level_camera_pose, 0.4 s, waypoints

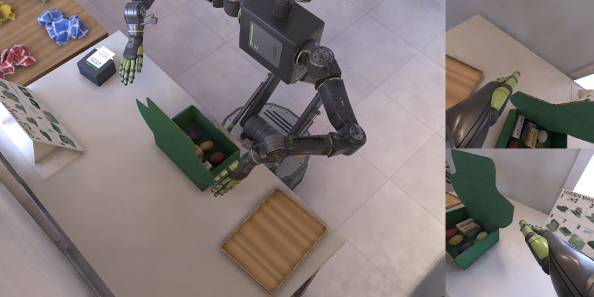R -284 1517 1234, 38 89 -26, -52 -3 -86, 29, tips 55 104 75, 26 141 100, 4 154 102, -18 145 97, -40 123 85. L 6 1467 791, -69 50 53, 28 -49 83, 28, tips 55 -104 74, 26 -140 101, 4 -153 102, -17 -145 98, -40 -120 89. Base. Camera 2506, 1 87 50, 100 -1 0
R429879558538589474448497414029t500500500i500500500m500500500r500500500l500500500 L502867448431550553528451583028t500500500i500500500m500500500r500500500l500500500 B500500500

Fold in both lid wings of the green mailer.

R431876549547580462431507428029t501500500i500503496m499500500l500500501 Li501498496m500500499l500498497
